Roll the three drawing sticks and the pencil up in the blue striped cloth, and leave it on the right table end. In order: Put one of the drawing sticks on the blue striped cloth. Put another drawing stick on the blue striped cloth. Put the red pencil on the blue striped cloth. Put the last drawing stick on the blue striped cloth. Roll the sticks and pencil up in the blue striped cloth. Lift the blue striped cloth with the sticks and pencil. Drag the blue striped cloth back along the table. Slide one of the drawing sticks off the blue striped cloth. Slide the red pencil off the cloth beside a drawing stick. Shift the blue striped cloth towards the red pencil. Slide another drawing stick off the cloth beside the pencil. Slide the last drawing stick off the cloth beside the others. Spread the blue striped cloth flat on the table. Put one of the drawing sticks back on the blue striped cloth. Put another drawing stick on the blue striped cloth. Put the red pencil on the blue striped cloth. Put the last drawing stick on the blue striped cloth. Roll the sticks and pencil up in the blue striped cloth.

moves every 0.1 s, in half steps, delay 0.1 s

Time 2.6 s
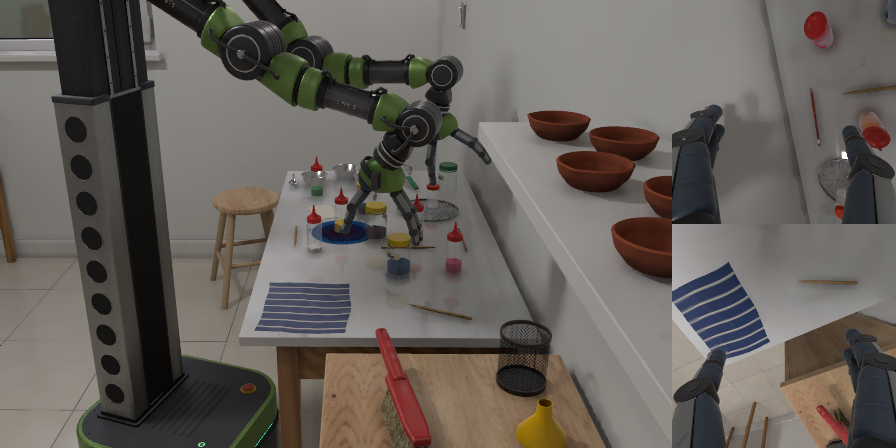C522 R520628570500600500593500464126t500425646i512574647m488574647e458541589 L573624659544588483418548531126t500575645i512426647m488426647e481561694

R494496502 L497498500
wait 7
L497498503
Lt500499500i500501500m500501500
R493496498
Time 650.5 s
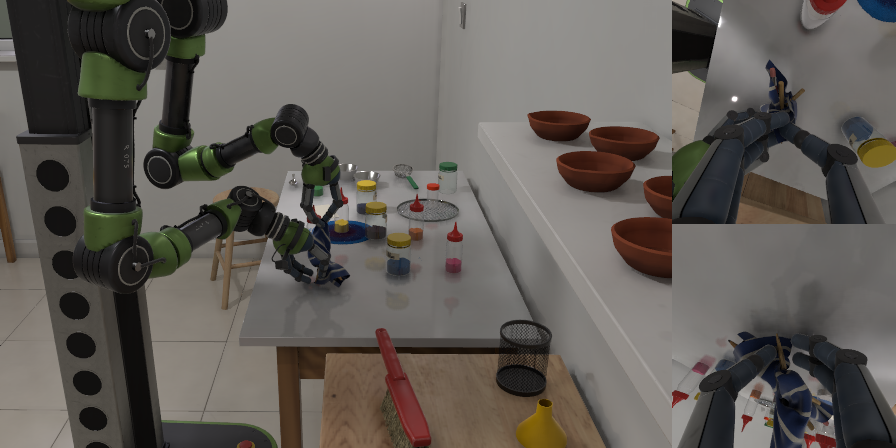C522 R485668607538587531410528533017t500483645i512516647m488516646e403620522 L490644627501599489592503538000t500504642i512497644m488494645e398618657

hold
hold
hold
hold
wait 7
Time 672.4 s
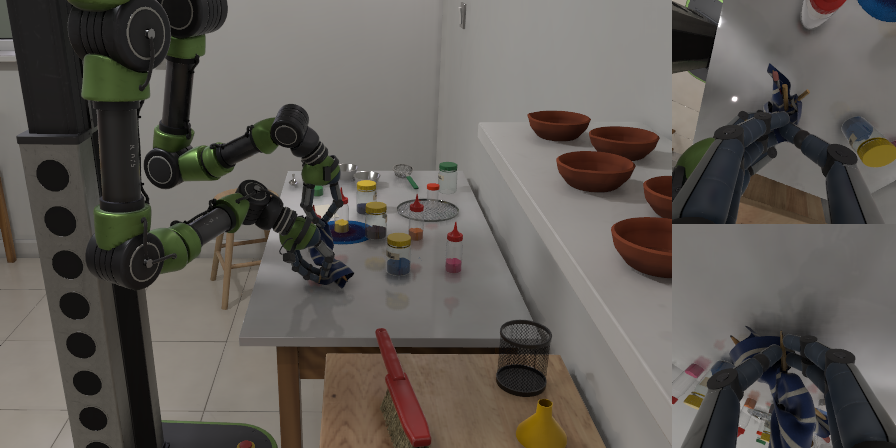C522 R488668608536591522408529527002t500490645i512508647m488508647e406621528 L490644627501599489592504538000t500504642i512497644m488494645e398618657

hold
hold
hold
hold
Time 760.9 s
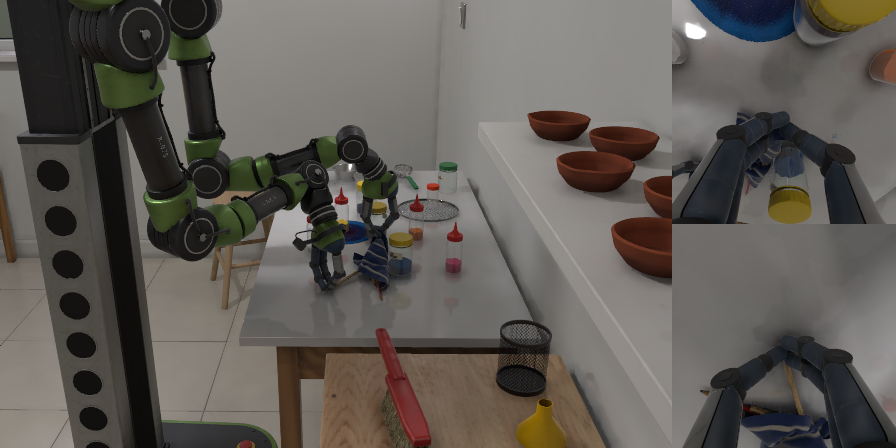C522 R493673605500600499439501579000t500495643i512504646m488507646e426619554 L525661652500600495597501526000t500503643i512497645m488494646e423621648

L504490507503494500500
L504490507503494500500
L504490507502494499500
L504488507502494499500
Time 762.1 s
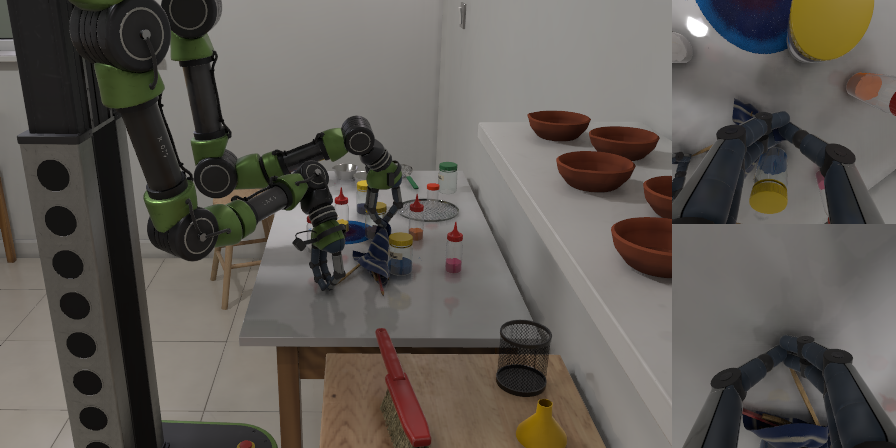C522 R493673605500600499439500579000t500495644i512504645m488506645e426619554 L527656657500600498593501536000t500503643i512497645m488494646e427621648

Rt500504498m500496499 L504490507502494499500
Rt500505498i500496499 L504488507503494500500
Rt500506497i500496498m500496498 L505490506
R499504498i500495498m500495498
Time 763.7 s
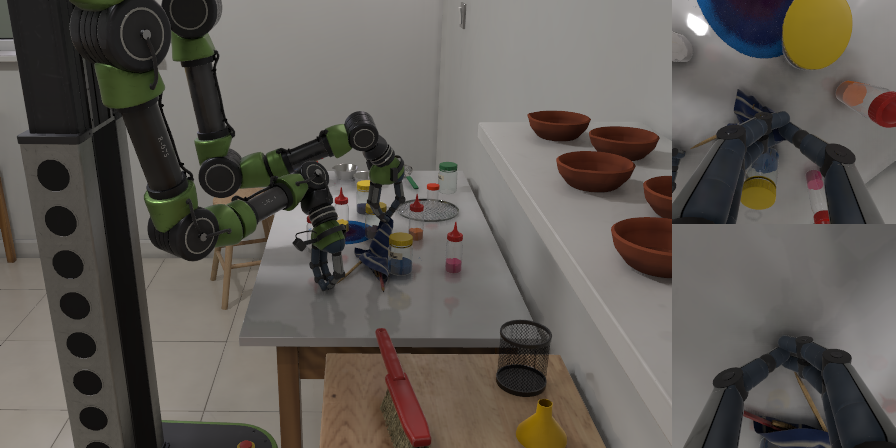C522 R493674605500600499439500579000t500498642i512502645m488503644e426619554 L529654659500600500591500541000t500503643i512497645m488494646e430621648

Rt500514492m500488494
Rt500515491i500487493m500488494
hold
hold
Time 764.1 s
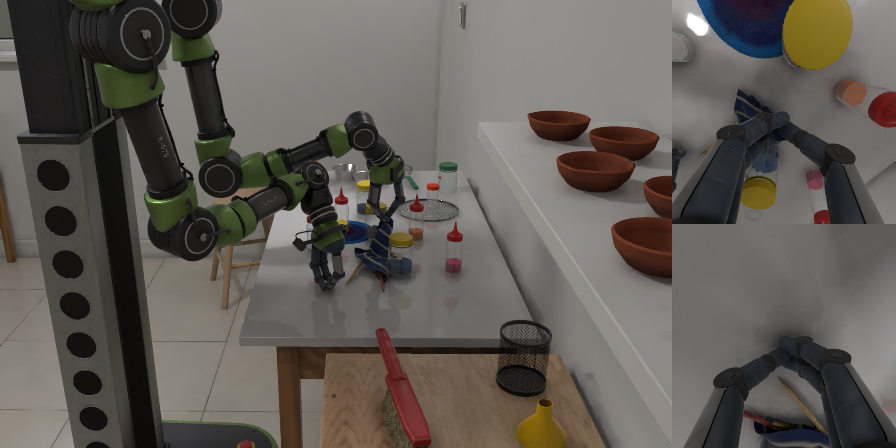C522 R493674605500600499439501579000t500498642i512502644m488503644e426619554 L529653659500600500591500541000t500503643i512497645m488494646e430621648

R499496498
R497494500500498500500
R498492501t500509495i500492496m500492496
R497490500500496500500t500498500i500501500m500501500
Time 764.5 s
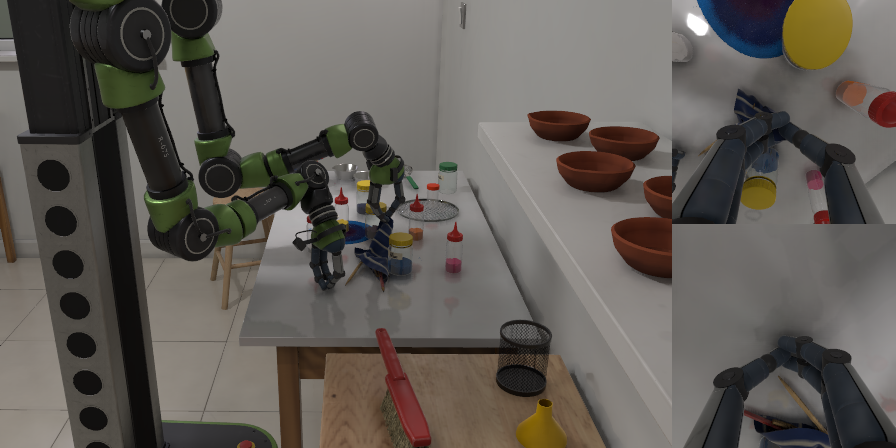C522 R493673605500600499438501579000t500498642i512502644m488503644e426619554 L529654659500600500591500541000t500503643i512497645m488494646e430621648

R499486498502494499500t500491503i500508502m500507502
R499482498502492499500t500490503i500509502m500508502
R499480498502490499500m500507502
R500478500503490500500t500495501m500505501
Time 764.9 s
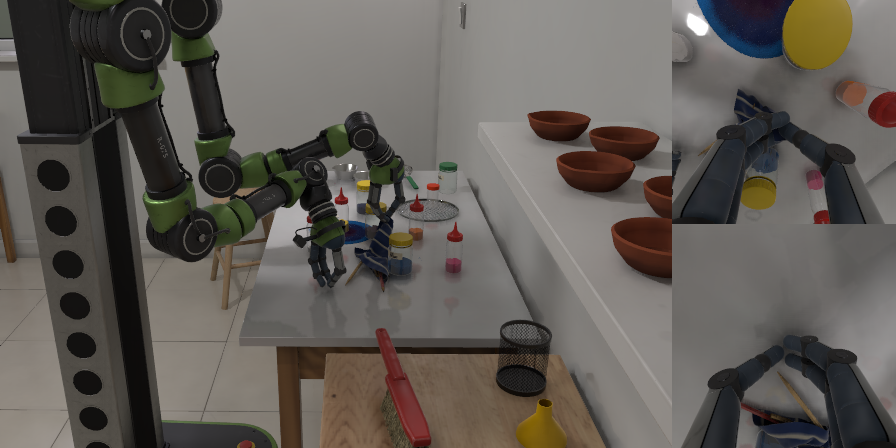C522 R493671605500600500435500576002t500490645i512509646m488509646e425619553 L529654659500600500591500541000t500503643i512497645m488494646e430621648

R500482500503488500500i500502500
R503486500503488500500
R504490502502488499500i500501500
R505492503502488499500
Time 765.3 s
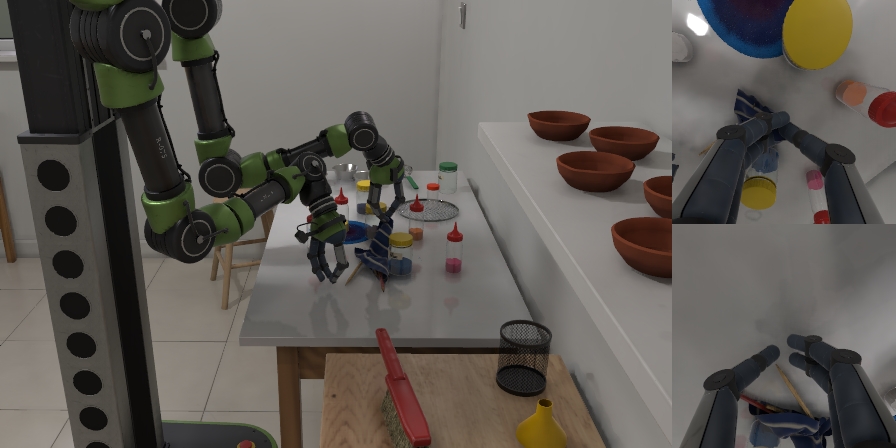C522 R493668605500600501430499571009t500487645i512512646m488512647e425619552 L529654659500600500591500541000t500503643i512497645m488494646e430621648

R504494505503486497500
R504494505504486499500t500499500i500501500m500501500
R503494503504486499500
R503494503503486500500
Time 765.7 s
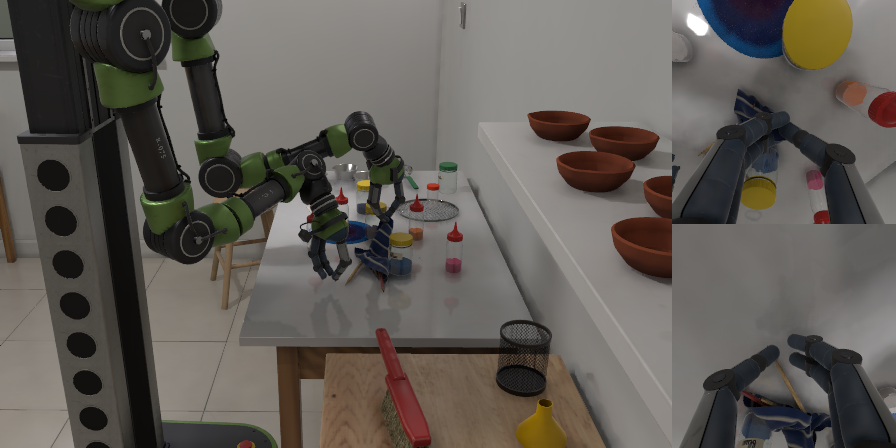C522 R494667606501600503424499566010t500486645i512513647m488513647e424620552 L529654659500600500591500541000t500503643i512497645m488494646e430621648

R503494503503486500500
R504494505504486499500
R504494505503486497500
R504494505503486497500t500499500i500501500m500501500
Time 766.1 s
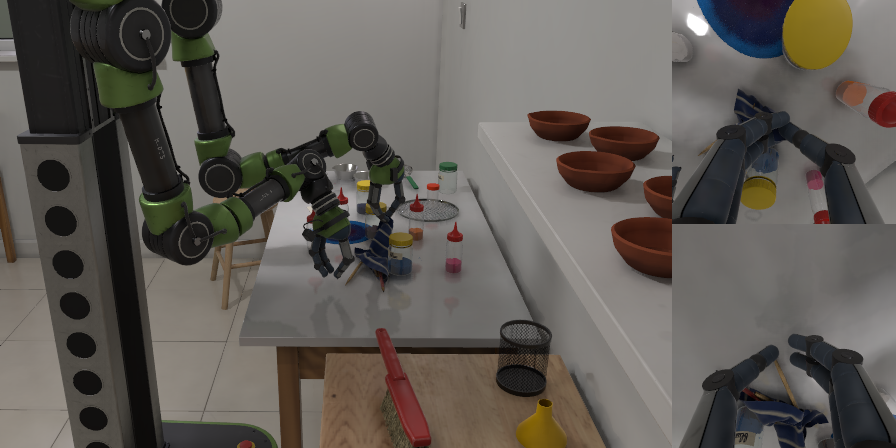C522 R495666607500600505419497559011t500486645i512513647m488513647e424620551 L529654659500600500591500541000t500503643i512497645m488494646e430621648

R504494505503486497500
R505494503504486499500
R505494503504486499500
R505494503503486500500
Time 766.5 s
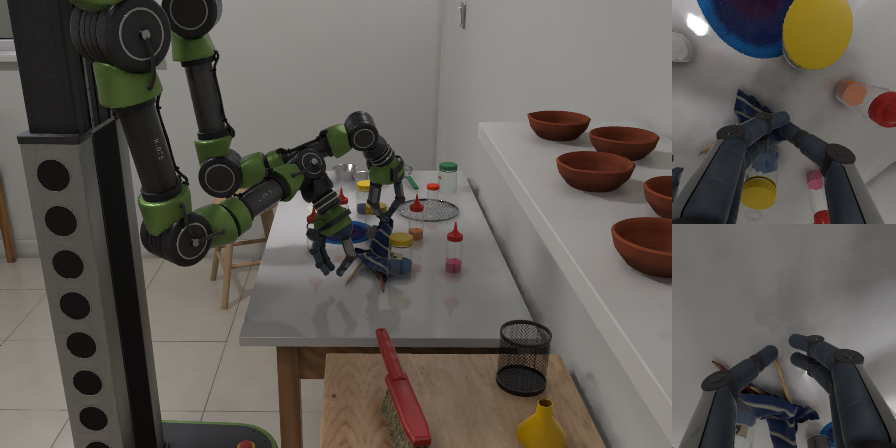C522 R496665608501600507414497552012t500485645i512514647m488514647e423620550 L529654659500600500591500541000t500503643i512497645m488494646e430621648

R504494505503486500500
R504494505504488499500
R503494503503488497500
R501494502503490497500t500499500i500501500m500501500
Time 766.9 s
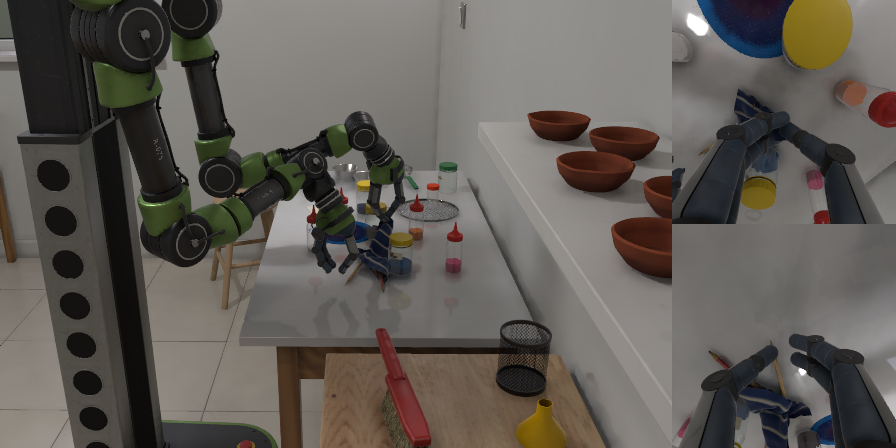C522 R497664609500600509410496544012t500485645i512514647m488514647e423620550 L529654659500600500591500541000t500503643i512497645m488494646e430621648

R501494502502490499500
R501494502503492500500
R501496502503492500500
R501496502
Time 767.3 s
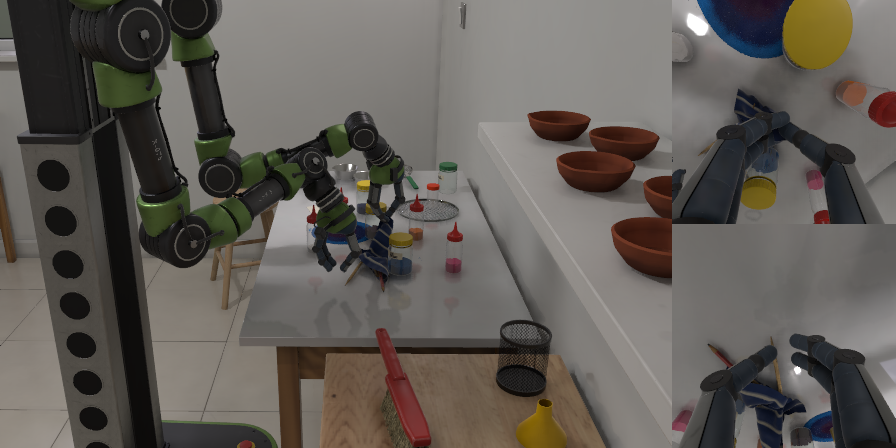C522 R498663610500600510408496539014t500484645i512515647m488515647e423620549 L529654659500600500591500541000t500503643i512497645m488494646e430621648

R500498500500496500500
hold
R497498500500498500500
hold
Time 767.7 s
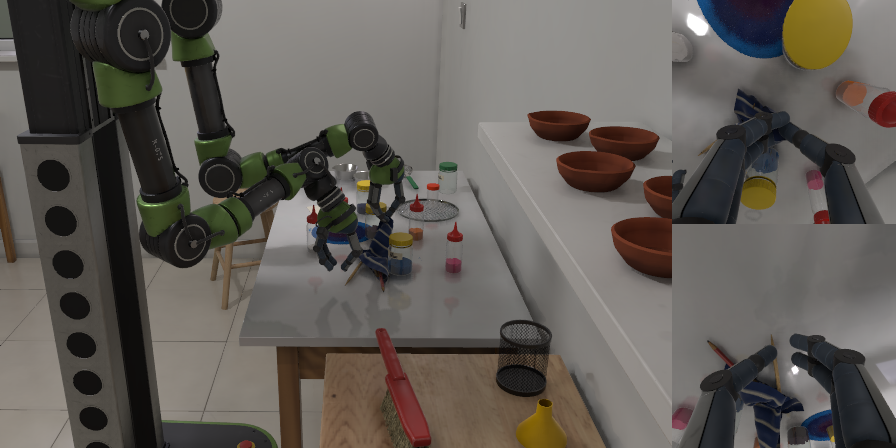C522 R498663610500599510407496537014t500484645i512515647m488515647e423620549 L529654659500600500591500541000t500503643i512497645m488494646e430621648

hold
hold
R501500502
R504500505
R508500509499500498500
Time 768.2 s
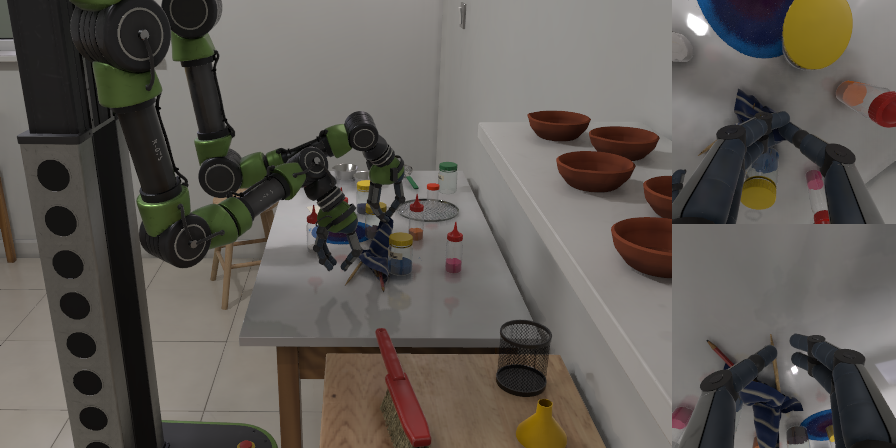C522 R498663610500599510407496537014t500484645i512515647m488515647e423620549 L529654659500600500591500541000t500503643i512497645m488494646e430621648

R510502512497500500500
R515502519496500498500
R518504522494502499500
R519504523
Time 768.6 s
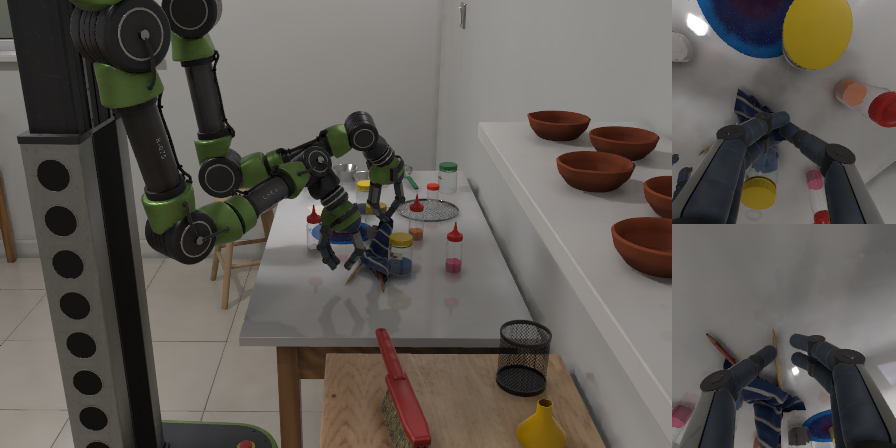C522 R501664613500600508407497537014t500484645i512515647m488515647e425619551 L529654659500600500591500541000t500503643i512497645m488494646e430621648

R520504525494502499500
R519504526
R519506526494502499500
R516508526
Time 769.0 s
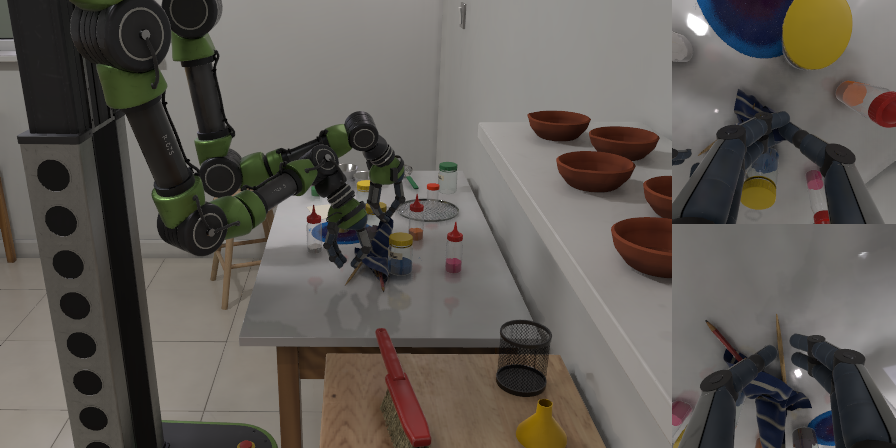C522 R504665617500600505407498538014t500484645i512515647m488515647e430618557 L529654659500600500591500541000t500503643i512497645m488494646e430621648

R515512524494500499500
R512514524
R512516521494500499500
R510516518
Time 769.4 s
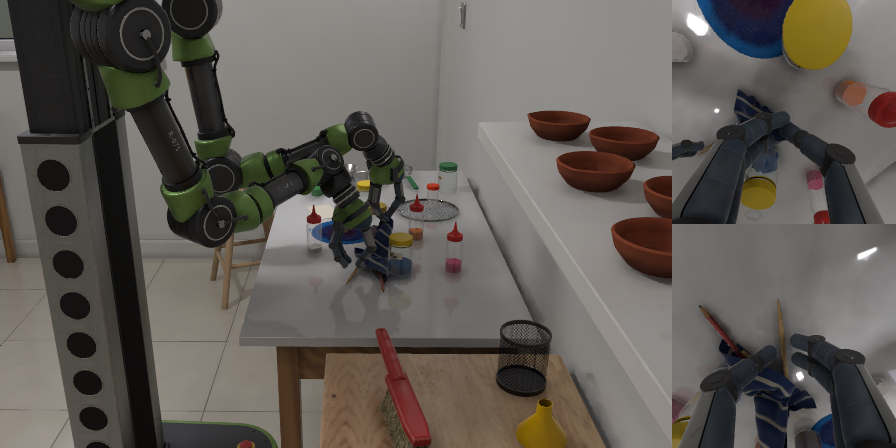C522 R507667622500600502407499538014t500484645i512515647m488515647e433616562 L529654659500600500591500541000t500503643i512497645m488494646e430621648

R507514515
R503510510
R502508506499500498500
hold
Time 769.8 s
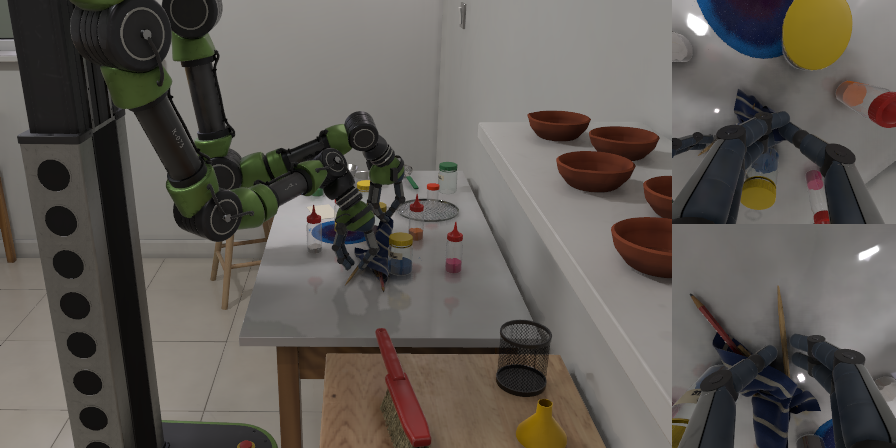C522 R509670624500600500408500538014t500484645i512515647m488515647e436614565 L529654659500600500591500541000t500503643i512497645m488494646e430621648

R501500502
R500498500500500500500
hold
hold
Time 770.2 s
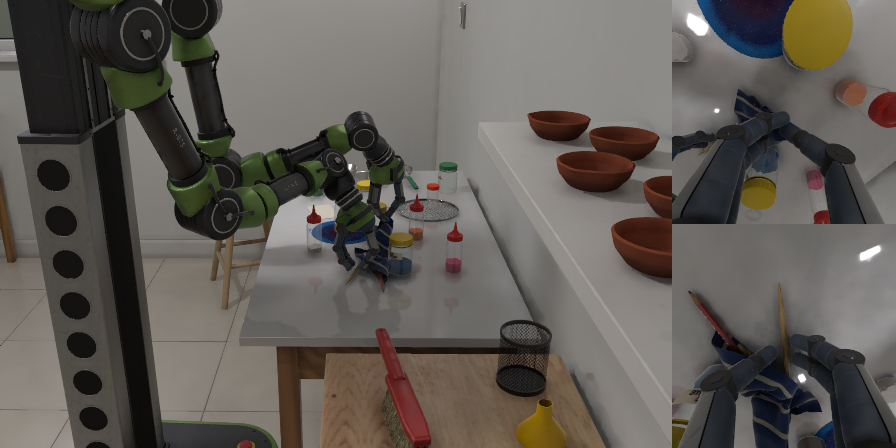C522 R509670625500600500408500538014t500484645i512515647m488515647e436614566 L529654659500600500591500541000t500503643i512497645m488494646e430621648

hold
R499504498
R499508498
R497512500
R497510500
R497508500
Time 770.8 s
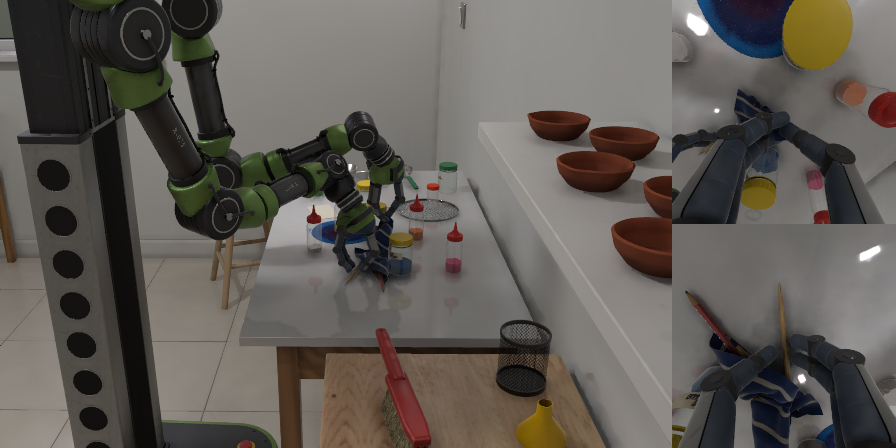C522 R509672625500600500408500538014t500484645i512515647m488515647e436614566 L529654659500600500591500541000t500503643i512497645m488494646e430621648

R499506498
R499506498
R499506498
R499498498
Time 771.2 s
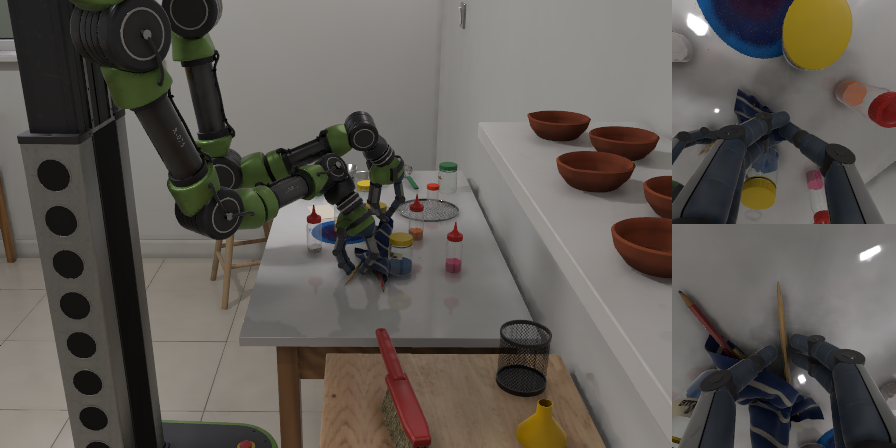C522 R509673625500600500408500538014t500484645i512515647m488515647e436614566 L529654659500600500591500541000t500503643i512497645m488494646e430621648

hold
hold
hold
hold
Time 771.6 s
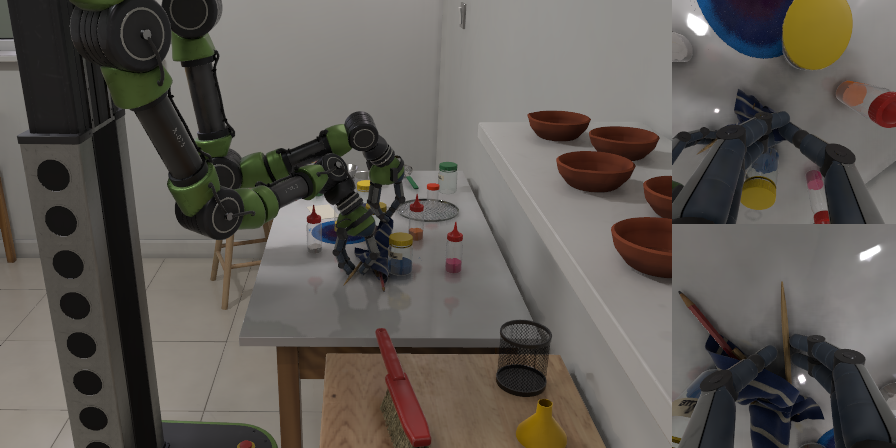C522 R509673625500600500408500538014t500484645i512515646m488515647e436614566 L529654659500600500591500541000t500503643i512497645m488494646e430621648

hold
hold
hold
Ri500499500m500499500
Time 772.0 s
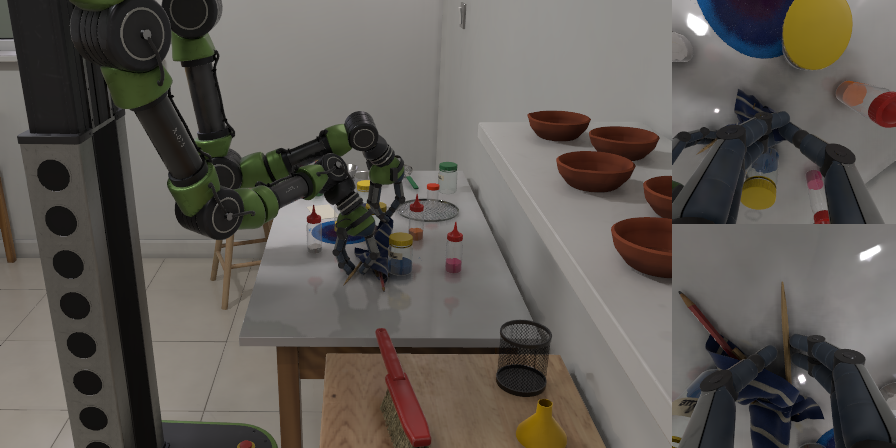C522 R509673625500600500408500538014t500484645i512515646m488515647e436614566 L529654659500600500591500541000t500503643i512497645m488494646e430621648

Rt500504500i500495500m500495500
hold
Rt500504500i500495500m500495500
Rt500504500i500495500m500494500
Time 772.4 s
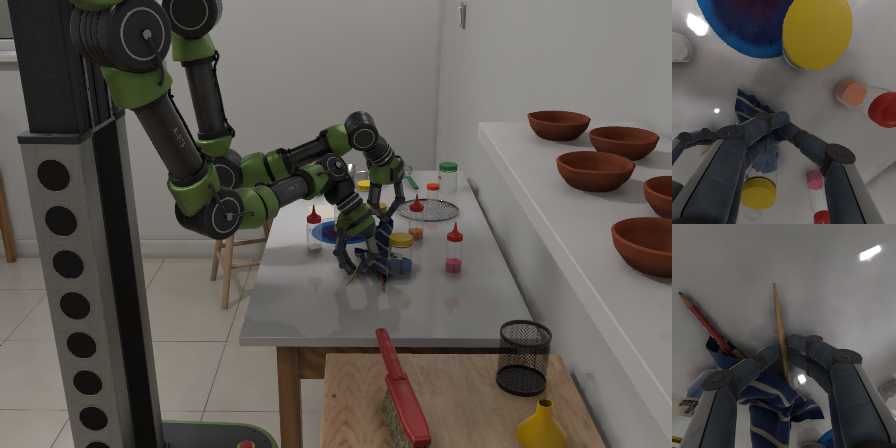C522 R509673625500600500408500538008t500486645i512512647m488512647e436614566 L529654659500600500591500541000t500503643i512497645m488494646e430621648

Rt500505500i500495500m500494500
R499500498t500499500i500495500m500499500
R499502498t500503498i500498498m500497498
R499504498i500499498
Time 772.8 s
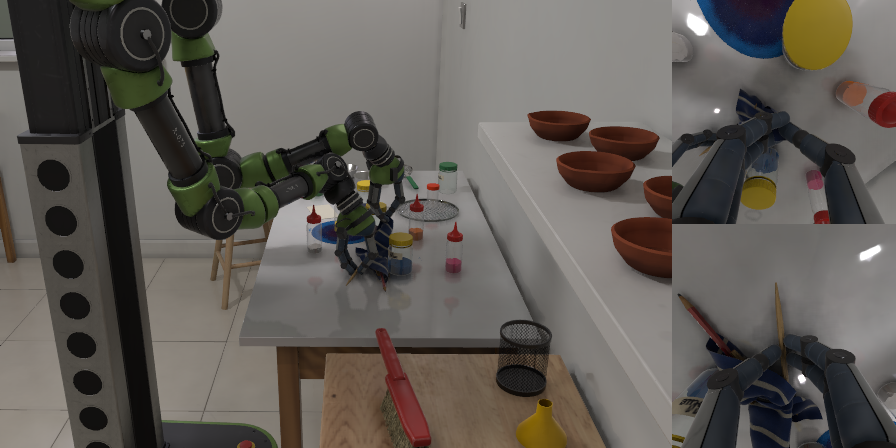C522 R509673625500600500408500538004t500488646i512508647m488509648e436614566 L529654659500600500591500541000t500503643i512497645m488494646e430621648

R499502498t500506499i500498499m500496499
Rt500504499
hold
hold
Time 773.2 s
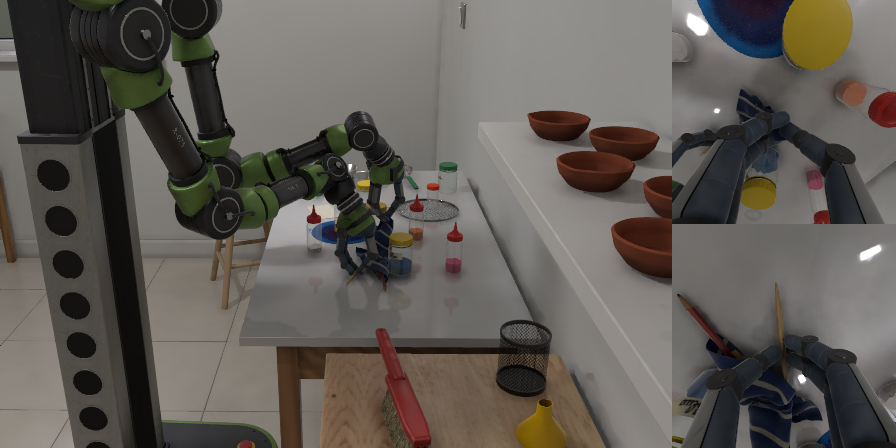C522 R509673625500600500408500538003t500489646i512509647m488509647e436614566 L529654659500600500591500541000t500503643i512497645m488494646e430621648

hold
hold
hold
hold
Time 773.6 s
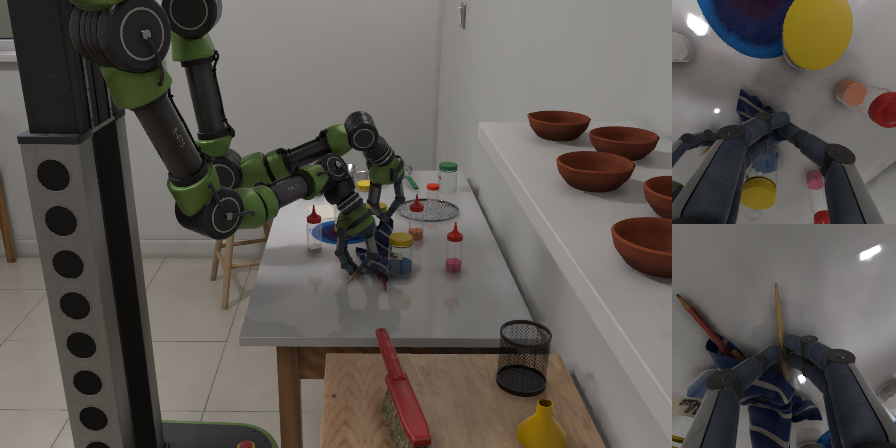C522 R509673625500600500408500538003t500488646i512508647m488508647e436614566 L529654659500600500591500541000t500503643i512497645m488494646e430621648

hold
hold
R497502497
R495502491
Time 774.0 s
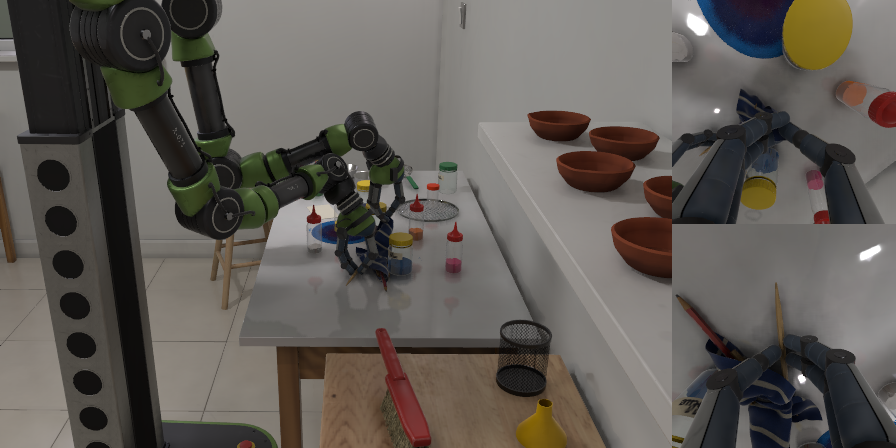C522 R509673625500600500408500538003t500488646i512508647m488508647e436614566 L529654659500600500591500541000t500503643i512497645m488494646e430621648

R493502485
R490502475
R485502466
R482502456
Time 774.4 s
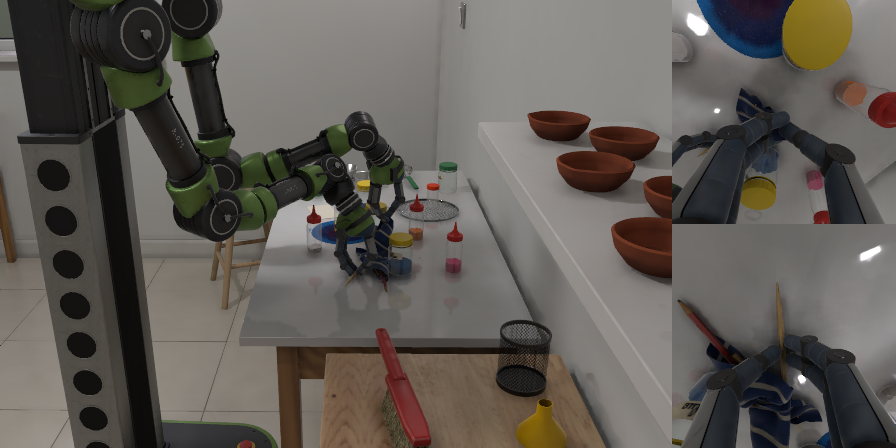C522 R509673623500600500408500538003t500488646i512508647m488508647e435615564 L529654659500600500591500541000t500503643i512497645m488494646e430621648

R481502448501498502500
R484502443501496502500m500498499
R490502441500494500500
R495502440498492501500
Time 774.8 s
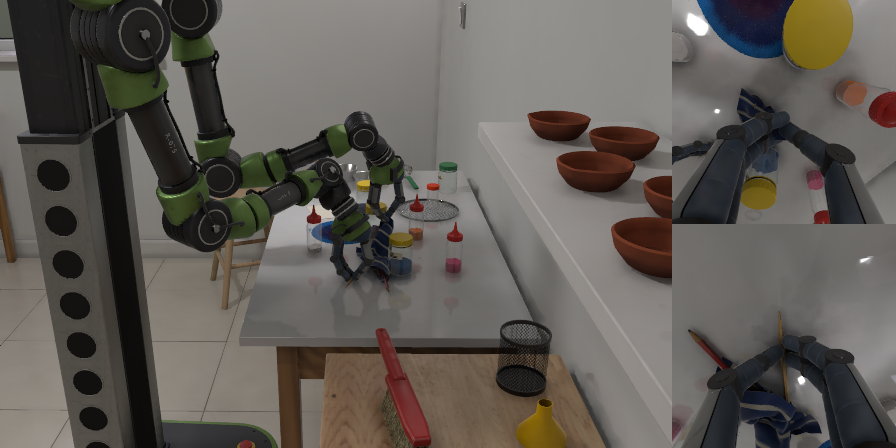C522 R506673615500600501407500537000t500490645i512507646m488507647e431617558 L529654659500600500591500541000t500503643i512497645m488494646e430621648

R497502440498490501500
R497502440500490500500
R497502440500490500500m500499500
R497502440499490498500
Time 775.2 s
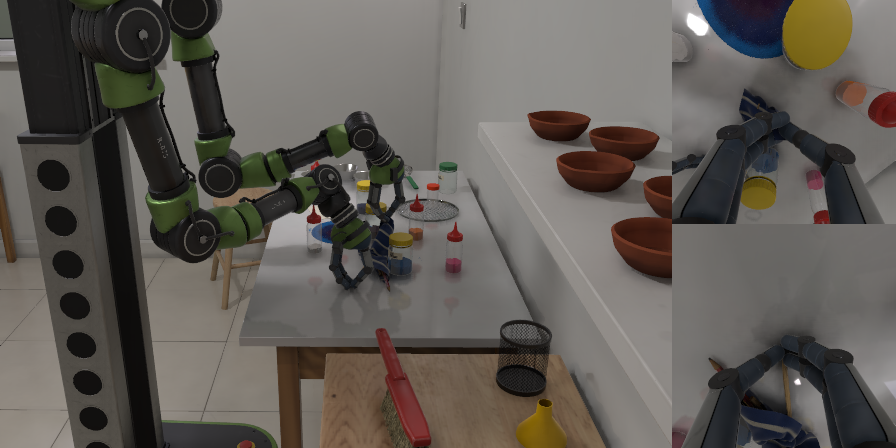C522 R506673605499600500405499532000t500492644i512505646m488505646e427619551 L529654659500600500591500541000t500503643i512497645m488494646e430621648

R500502440500490500500
R506502444500490500500
R511502444500492500500
R518502446499494498500
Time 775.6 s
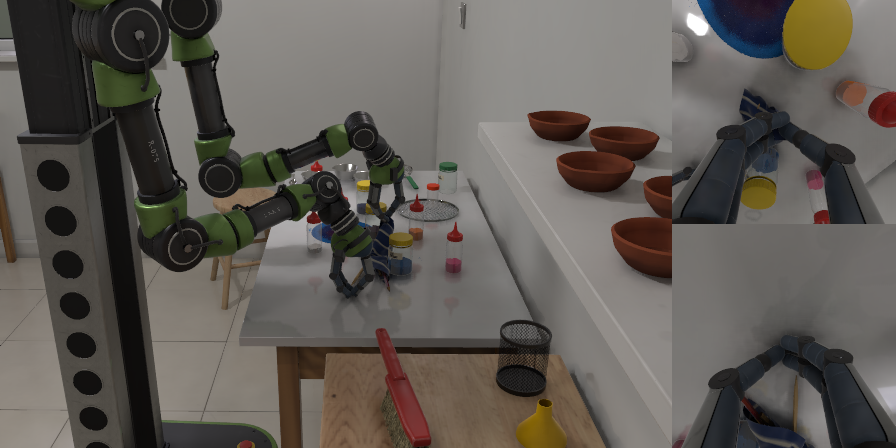C522 R506673595500600500404499526000t500492644i512505646m488504646e422621546 L529653659500600500591500541000t500503643i512497645m488494646e430621648

R525502449499494498500
R529502450
R532502451500496500500
R532502451500496500500
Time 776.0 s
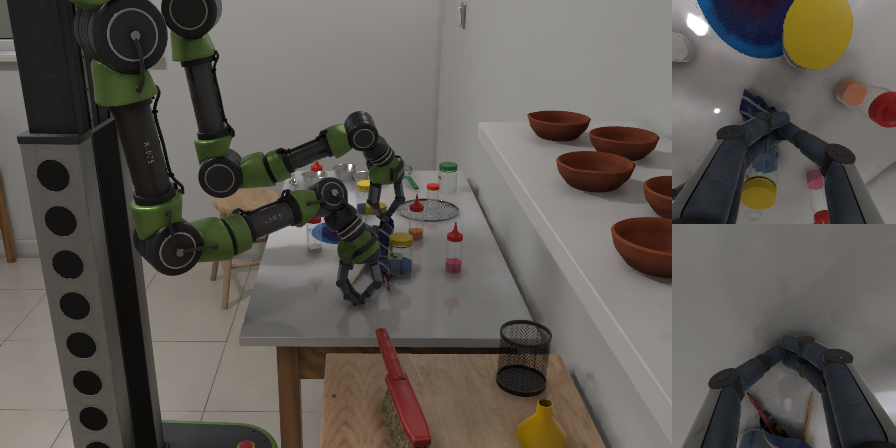C522 R510673587500600500403500523000t500492644i512505646m488504646e421621543 L529653659500600500591500541000t500503643i512497645m488494646e430621648

R533502452500496500500
R537502457
R542502463500498500500
R547502472
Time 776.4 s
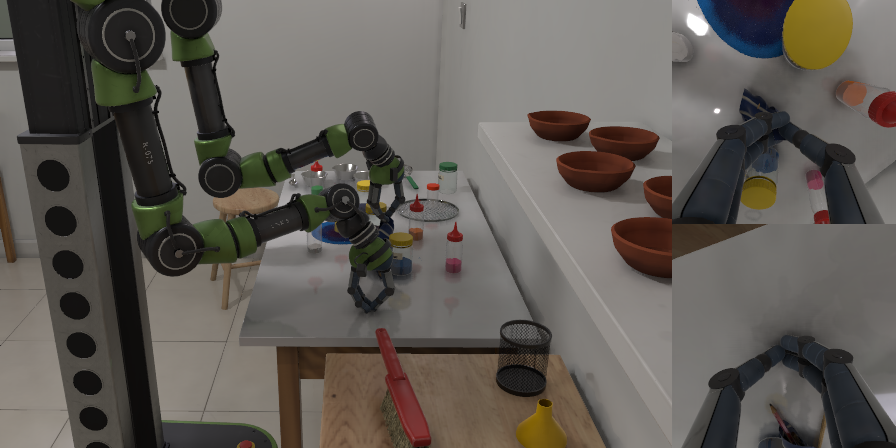C522 R516673579499600500402499521000t500492644i512505646m488504646e422621543 L529653659500600500591500541000t500503643i512497645m488494646e430621648

R551502477
R553502480
R553502480
R554502481
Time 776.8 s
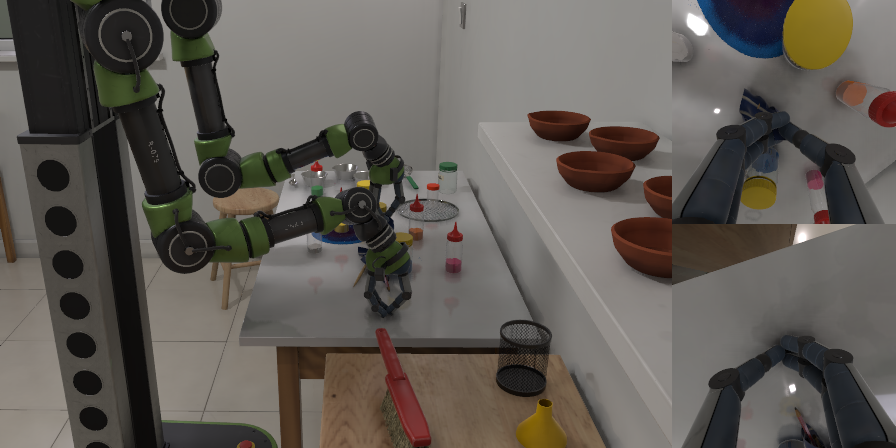C522 R525673575499600500402499520000t500492644i512505646m488504646e428620544 L529653659500600500591500541000t500503643i512497645m488494646e430621648

R553502480
R549502478
R540502473
R525502464
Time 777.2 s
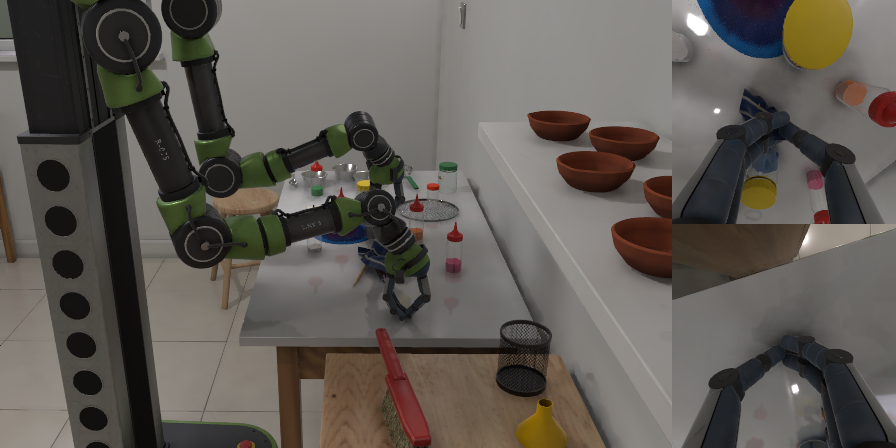C522 R534673571499600500402499520000t500492644i512505646m488504646e436618546 L529653659500600500591500541000t500503643i512497645m488494646e430621648

R511502457
R499502454
R493502459
R493502467
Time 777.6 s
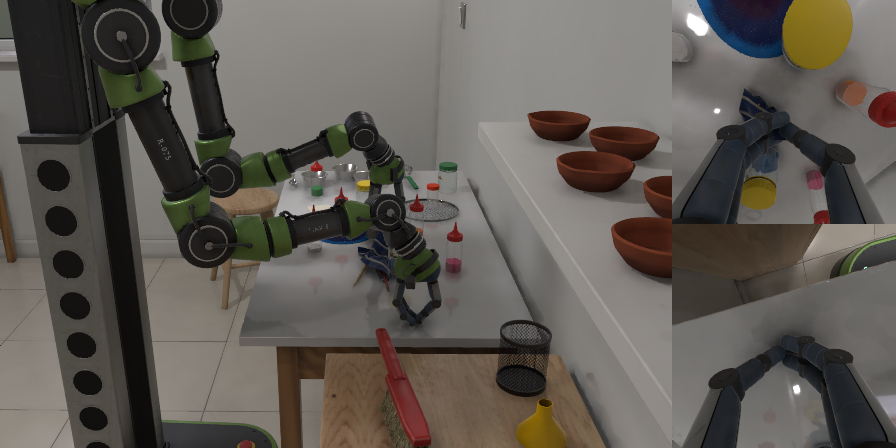C522 R537673565499600500402499520000t500492644i512505646m488504646e437618545 L529654659500600500591500541000t500503643i512497645m488494646e430621648

R494502477
R496502485
hold
hold
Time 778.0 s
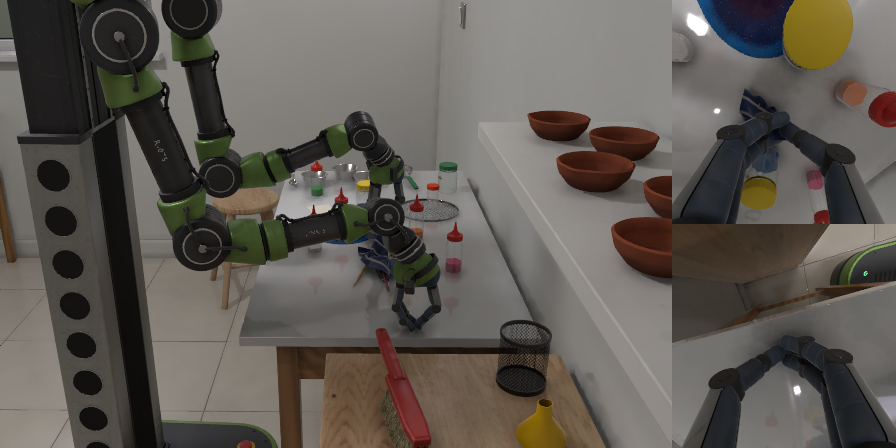C522 R537673560500600500402499520000t500492644i512505646m488504646e436618543 L529653659500600500591500541000t500503643i512497645m488494646e430621648

hold
R497496500t500502500i500499500m500499500
R494492499t500505498i500497498m500497498
R493486504499498498500t500503499i500499499m500499499
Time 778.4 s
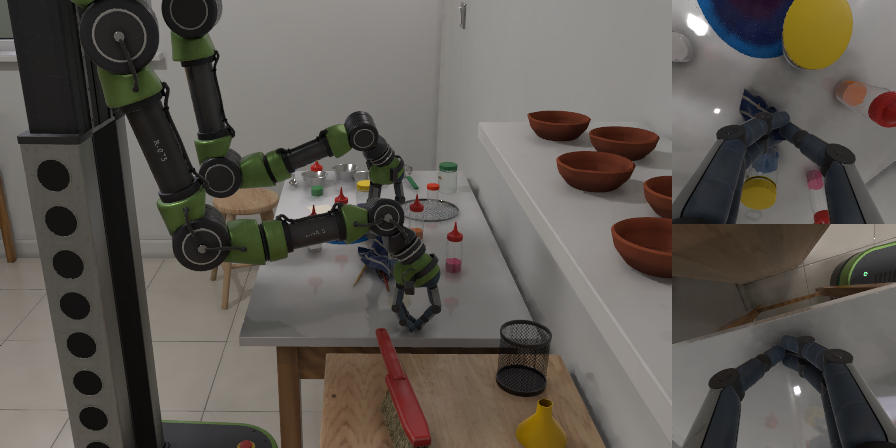C522 R537673560499600500402499520000t500492644i512505646m488504646e436618543 L529654659500600500591500541000t500503643i512497645m488494646e430621648

R491480508t500497500i500504500m500504500
R486476514499500498500t500494502i500507502m500507502
R481476521t500493502i500507502m500507502
R473480530500502500500i500505501m500505501
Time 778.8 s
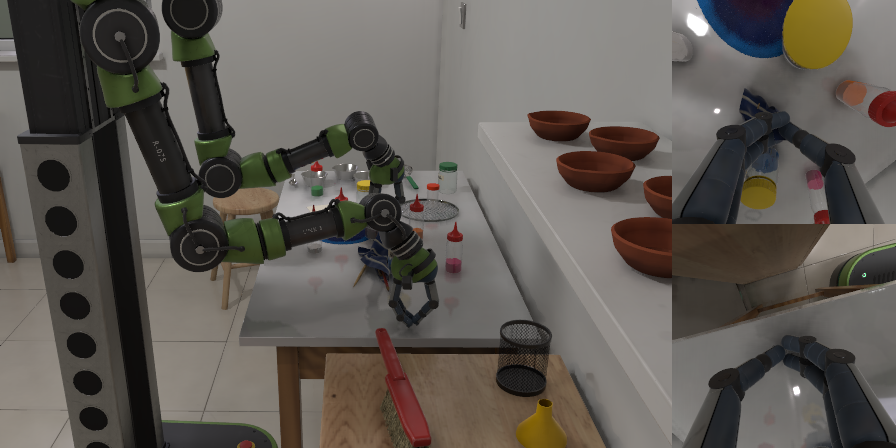C522 R535671561500600500402500520000t500492644i512507646m488507646e434619543 L529653659500600500591500541000t500503643i512497645m488494646e430621648

R466486538500504500500i500503500m500503500
R458490547500506500500
R452492552500506500500t500499500i500502500m500502500
R449492557500506500500t500499500
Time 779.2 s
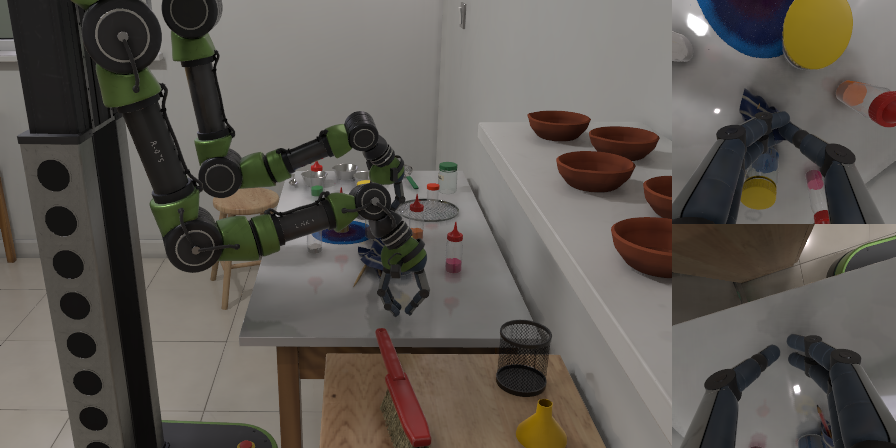C522 R530668567500600499402500522008t500487646i512512646m488512647e431619544 L529654659500600500591500541000t500503643i512497645m488494646e430621648

R450492559500506500500t500498500m500502500
R451492560500506500500i500501500
R451490560501506502500i500501500
R448492560501506502500t500499500i500501500m500501500
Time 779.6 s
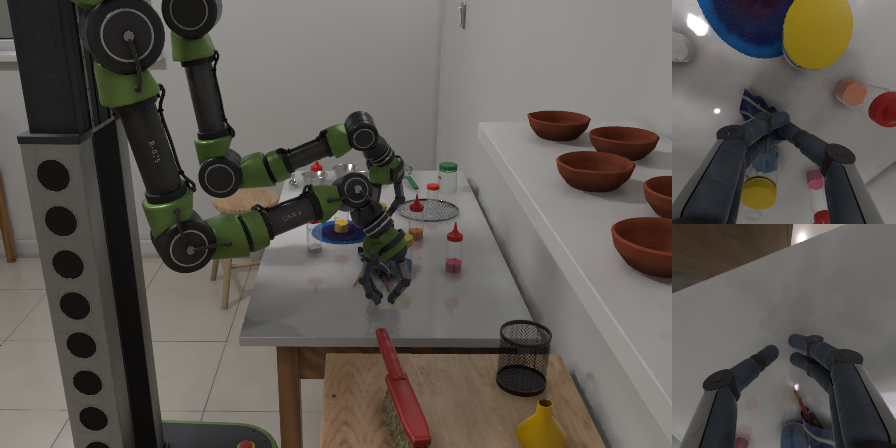C522 R522666578501600499403501525011t500485646i512513647m488513647e427620545 L529653659500600500591500541000t500503643i512497645m488494646e430621648

R448492560501506502500t500499500i500501500m500501500
R453492562500506500500i500501500
R459494564500506500500
R470496568500506500500
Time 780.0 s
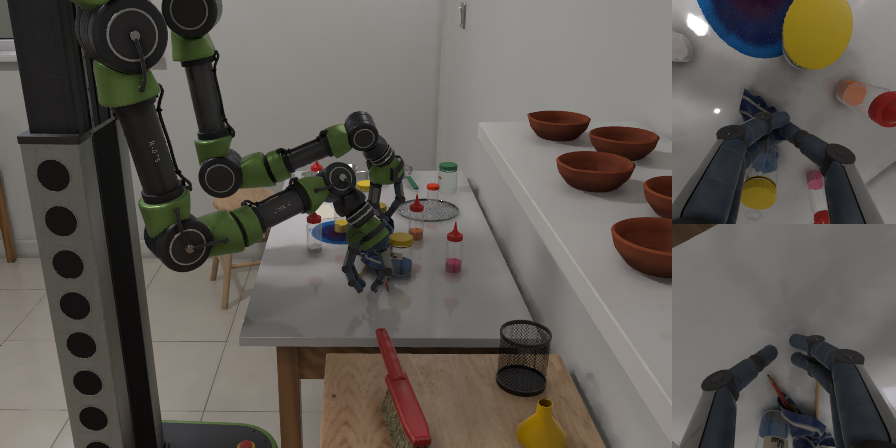C522 R513665589500600499404501529013t500484646i512514647m488514647e425620546 L529654659500600500591500541000t500503643i512497645m488494646e430621648

R479498572501506502500
R487500575501506502500
R491502577500506500500
R491502577500506500500
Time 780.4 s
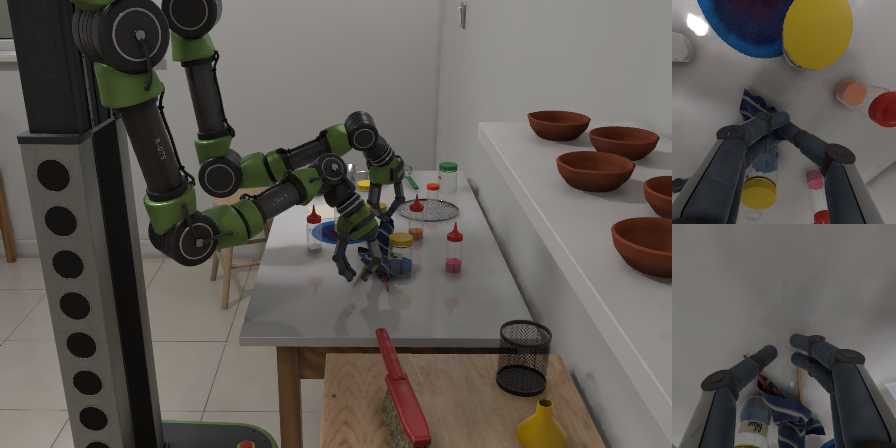C522 R509665601500600499405500532014t500484646i512515647m488515647e427619551 L529654659500600500591500541000t500503643i512497645m488494646e430621648

R492502576500506500500
R491504572500506500500
R494506565500506500500
R499510555
